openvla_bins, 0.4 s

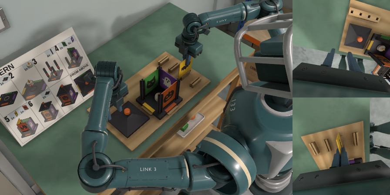R 176 -157 1316, 0 61 79, 71 56 -43, 2. L -114 50 1051, 1 61 79, 71 -56 43, 40. Base. Camera 1050, -1 -61 -79

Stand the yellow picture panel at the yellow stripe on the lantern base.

127 108 103 127 124 121 1 128 128 128 128 128 128 92 128 128 128
